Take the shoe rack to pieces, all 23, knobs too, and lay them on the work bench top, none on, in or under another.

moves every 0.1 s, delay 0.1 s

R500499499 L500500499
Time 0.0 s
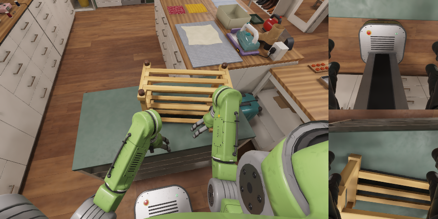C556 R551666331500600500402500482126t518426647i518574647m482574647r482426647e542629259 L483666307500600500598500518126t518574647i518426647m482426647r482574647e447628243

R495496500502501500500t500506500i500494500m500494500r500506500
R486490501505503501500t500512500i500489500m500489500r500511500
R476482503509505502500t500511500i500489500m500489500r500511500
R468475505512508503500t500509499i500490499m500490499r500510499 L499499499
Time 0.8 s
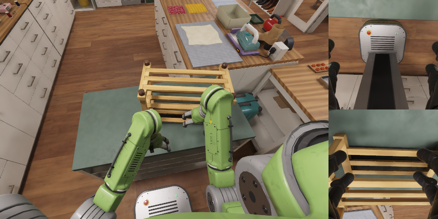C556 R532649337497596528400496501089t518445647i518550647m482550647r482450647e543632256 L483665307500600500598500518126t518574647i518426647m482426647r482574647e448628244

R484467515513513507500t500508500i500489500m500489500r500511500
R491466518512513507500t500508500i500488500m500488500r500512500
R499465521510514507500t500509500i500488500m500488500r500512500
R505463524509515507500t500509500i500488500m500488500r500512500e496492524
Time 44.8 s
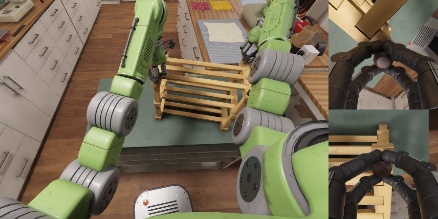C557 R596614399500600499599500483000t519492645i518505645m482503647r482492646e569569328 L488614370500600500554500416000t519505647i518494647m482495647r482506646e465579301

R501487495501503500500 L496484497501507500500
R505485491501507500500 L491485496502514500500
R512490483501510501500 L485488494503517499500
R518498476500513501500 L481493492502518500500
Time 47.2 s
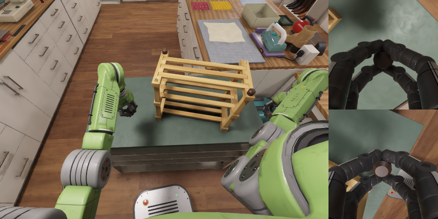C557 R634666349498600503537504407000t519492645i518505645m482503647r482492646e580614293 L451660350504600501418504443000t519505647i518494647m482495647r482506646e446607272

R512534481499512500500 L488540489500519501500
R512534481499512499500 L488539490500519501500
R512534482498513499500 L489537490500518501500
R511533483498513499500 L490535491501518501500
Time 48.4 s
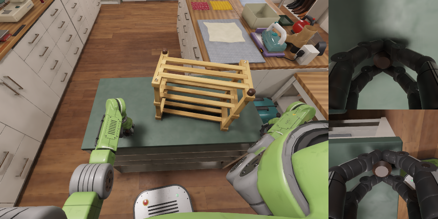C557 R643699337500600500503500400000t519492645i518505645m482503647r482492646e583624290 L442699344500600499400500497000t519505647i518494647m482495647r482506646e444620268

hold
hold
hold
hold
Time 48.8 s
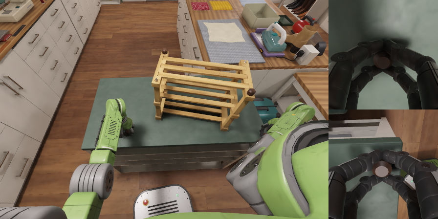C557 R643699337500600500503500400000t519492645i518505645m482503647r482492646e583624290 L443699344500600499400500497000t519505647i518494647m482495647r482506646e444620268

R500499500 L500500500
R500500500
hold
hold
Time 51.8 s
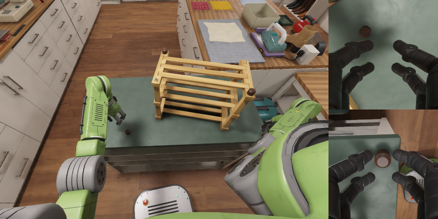C557 R643691337500600500503500400025t519479646i518521647m482521646r482480646e582622289 L431665350498600501413498549025t519521647i518479646m482479647r482521647e441606273

R493495501500504500500 L481467510500519500500
R491496502500504500500 L482467510499519500500
R490497503499504501500 L482468509499519501500
R490496503500504501500 L482468509500519501500
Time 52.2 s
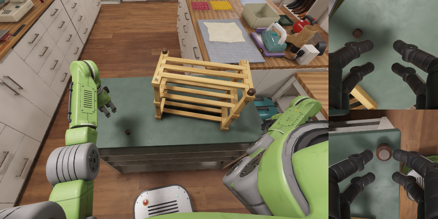C557 R640689339500600499497499400025t519479646i518521647m482521646r482480646e581622289 L423650355498600501433498574025t519521647i518479646m482479647r482521647e438597278

R490497503500505500500 L482469509500519500500
R489497502500505500500 L482469509499519500500
R490496503500504500500 L481470509499519500500
R490496503500504500500 L482470509500519500500
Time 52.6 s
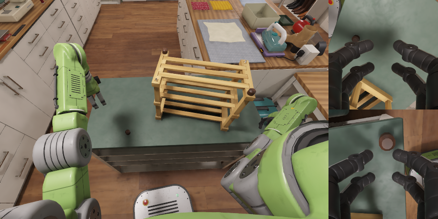C557 R636688340500600499491499400025t519479646i518521647m482521646r482480646e578623289 L416638359498600501453498588025t519521647i518479646m482479647r482521647e434587285

R490497502500504500500 L482471508500519500500
R491497502500505501500 L483471508500519500500
R492497502500504501500 L483471508500519500500
R493497502500504500500 L482471508500519500500
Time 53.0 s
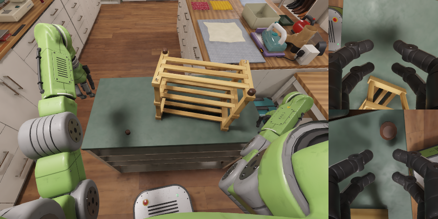C557 R632687342499600499484499401025t519479646i518521647m482521646r482480646e576624289 L408624363499600501483499599025t519521647i518479646m482479647r482521647e430580290

R493498501500503500500 L482472508500519500500
R494498501500503500500 L482472507500519501500
R495498501500503500500 L481471507500519501500
R495498501500503500500 L481471507501519500500
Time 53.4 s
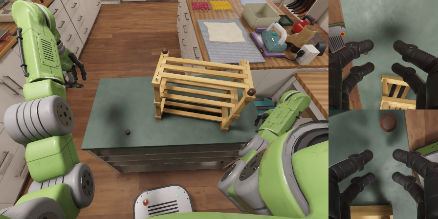C557 R630686343499600499480499402025t519479646i518521647m482521646r482480646e575624289 L402614367498600500508500600025t519521647i518479646m482479647r482521647e425572297

R496499500500502500500 L482473505501516500500
R496499500500502500500 L485478503500512501500
L491487501500507501500
hold
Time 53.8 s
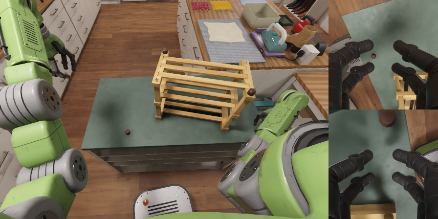C557 R629686343499600499476499403025t519479646i518521647m482521646r482480646e575624289 L395604369498600501529500596025t519521647i518479646m482479647r482521647e422566300

L499499499
hold
hold
L500500498
B500502495
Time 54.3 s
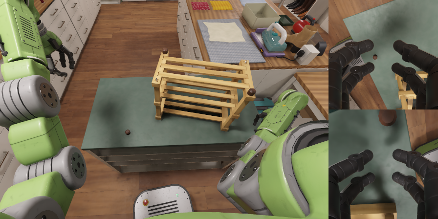C557 R629686343499600499476499403025t519479646i518521647m482521646r482480646e574624289 L395603370498600501529500596025t519521647i518479646m482479647r482521647e422566300

B501505485
B502509474
B503512464
B504515455
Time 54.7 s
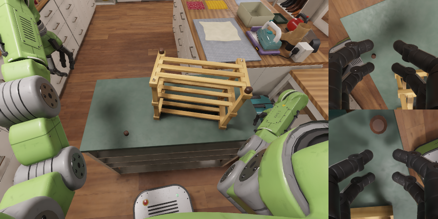C557 R628686343499600499476499403025t519479646i518521647m482521646r482480646e574624288 L395603370498600501529500596025t519521647i518479646m482479647r482521647e422566302

B505518446
B506521438
B507523431
B508525426
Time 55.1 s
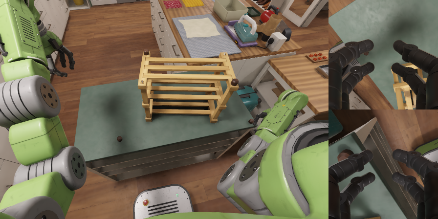C557 R628686343499600499476499403025t519479646i518521647m482521646r482480646e575624287 L395603370498600501529500596025t519521647i518479646m482479647r482521647e422566303

B508526422
B508527419
B508527419
B508527419
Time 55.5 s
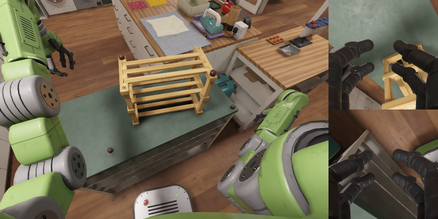C557 R629686343499600499476499403025t519479646i518521647m482521646r482480646e575624289 L395604370498600501529500596025t519521647i518479646m482479647r482521647e422566300

B508526421
B508525425
B507523430
B506521436
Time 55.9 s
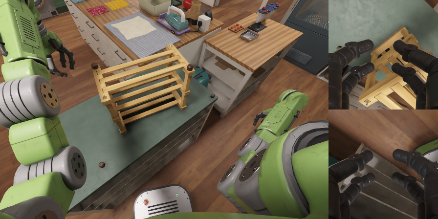C557 R629686343499600499476499403025t519479646i518521647m482521646r482480646e575624287 L395603370498600501529500596025t519521647i518479646m482479647r482521647e423566303

B505519444
B505516452
B504513461
B503509471
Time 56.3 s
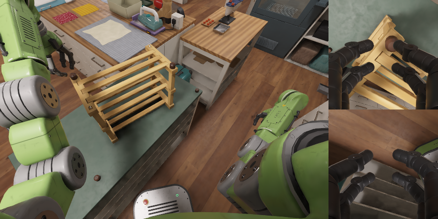C557 R629686343499600499476499403025t519479646i518521647m482521646r482480646e575624288 L395603370498600501529500596025t519521647i518479646m482479647r482521647e422566301

B501506482
hold
hold
hold
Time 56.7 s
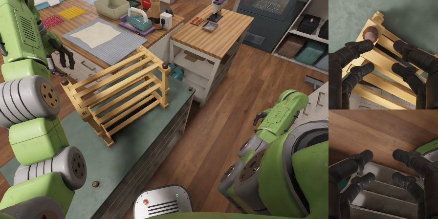C557 R629686343499600499476499403025t519479646i518521647m482521646r482480646e575624289 L395604369498600501529500596025t519521647i518479646m482479647r482521647e422566300

hold
L499500499
hold
hold
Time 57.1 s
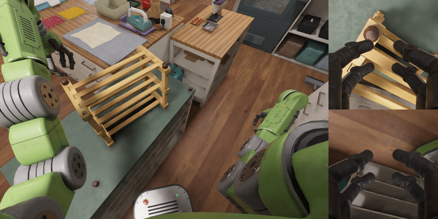C557 R629686343499600499476499403025t519479646i518521647m482521646r482480646e574624289 L395603370498600501529500596025t519521647i518479646m482479647r482521647e422566300

hold
hold
R491494502501502500500
R480488506502505499500
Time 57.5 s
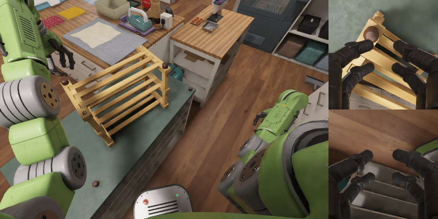C557 R626685344499600500474500403025t519479646i518521647m482521646r482480646e573625289 L395603370498600501529500596025t519521647i518479646m482479647r482521647e422566300

R468481511503509499500
R460476515503513499500
R457472517503514500500
R457470517504514501500
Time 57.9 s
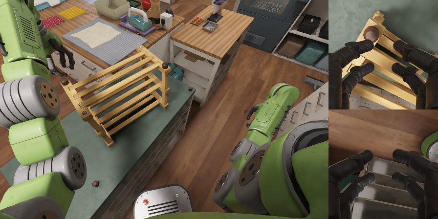C557 R610675351502600505457505410025t519479646i518521647m482521646r482480646e565626287 L395604370498600501529500596025t519521647i518479646m482479647r482521647e422566300

R459469517503514501500 L498500498
R460468517502514502500 L498500498501501500500e498506503
R461467518502514503500 L497501498501502500500e497509503
R461467518502514503500e496493506 L496502497500502500500e497506503
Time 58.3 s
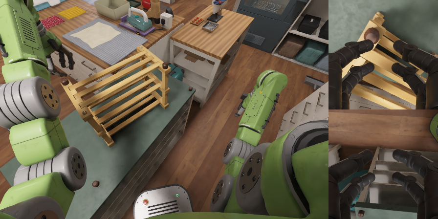C557 R595663358501600508442507419025t519479646i518521647m482521646r482480646e559624288 L394604370498600502531499595025t519521647i518479646m482479647r482521647e421568301

R461467518501513503500e496496508 L495501497500502500500e496503502
R461466518501513503500 L495502497500502499500e496503502
R461465518500513504500e496489510 L496500498500502499500e497503503
R461465517500513504500 L497500498
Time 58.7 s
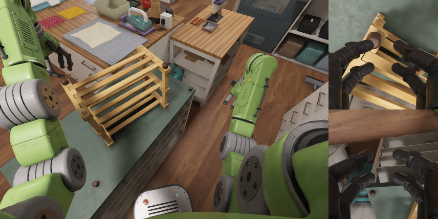C557 R579649366500599510427507432025t519479646i518521647m482521646r482479646e556620293 L392605369499600501534499594025t519521647i518479646m482479647r482521647e420570301

R461468517499512504500 L498501497500502500500
R461467517499512503500 L497500496500502500500
R460468515500512503500 L496502495499502500500
R459468515500512503500 L495502495499502500500
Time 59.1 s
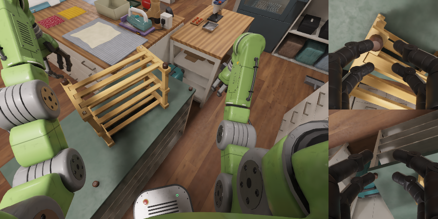C557 R562635373497599510415503447025t519479646i518521647m482521646r482479646e551607299 L391605368499600501536500593025t519521647i518479646m482479647r482521647e419570300

R458469515499512503500 L496502495500503499500
R458469515499512503500 L497502495500503499500
R458470514499512503500 L498503496
R457472513499512503500 L499503497500501500500
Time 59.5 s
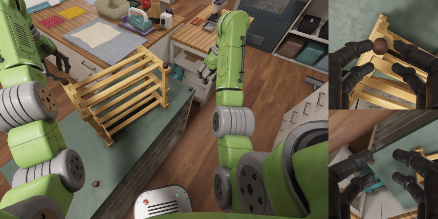C557 R544623380496600508407499463025t519479646i518521647m482521646r482479646e545594305 L389607367500600500539500592025t519521647i518479646m482479647r482521647e419570300

R456473513498512502500 L500503497500501500500
R455474513498512502500 L500502498
R454476512498513501500 L501502498
R453478511498513501500 L501502498
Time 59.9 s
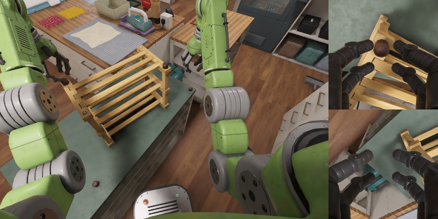C557 R522611387495600505401496484025t519479646i518521647m482521646r482479646e536582313 L389608366500600500540500592025t519521647i518479646m482479647r482521647e419571299

R451481510498514500500 L501502498
R451485509498515499500
R455492507497516498500 L501501499
R463499504497516498500
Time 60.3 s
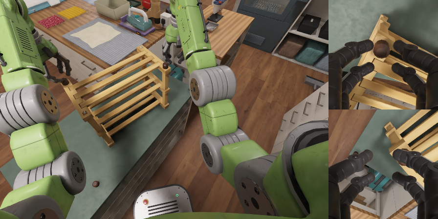C557 R502606391499600501400499506025t519479646i518521647m482521646r482480646e525573320 L389609366500600500540500592025t519521647i518479646m482479647r482521647e419572299

R479506502499511498500 L501500498
R493511500500505499500 L501499498
L502499498
R503503498
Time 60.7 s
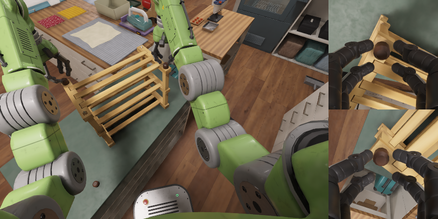C557 R498609391501600499401501514025t519479646i518521647m482521646r482479646e521574322 L389610366500600500540500592025t519521647i518479646m482479647r482521647e419572299

hold
hold
hold
hold
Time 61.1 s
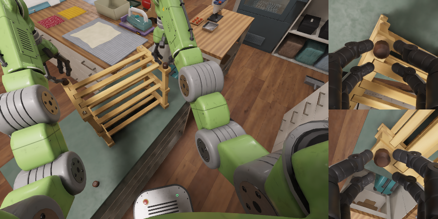C557 R498609391500600500401500514025t519479646i518521647m482521646r482479646e521574323 L389609366500600500540500592025t519521647i518479646m482479647r482521647e419572299

R502499499 L502499498
R503499498
R503499498
hold
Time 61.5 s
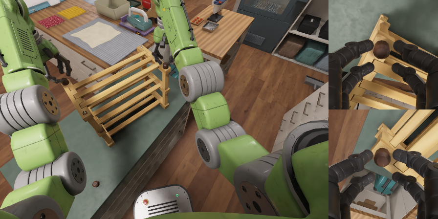C557 R499609391500600500401500513025t519479646i518521647m482521646r482479646e521574322 L389609366500600500540500592025t519521647i518479646m482479647r482521647e419572299

hold
hold
R501499498500524500500
R501499498500547500500
R501499498500555500500
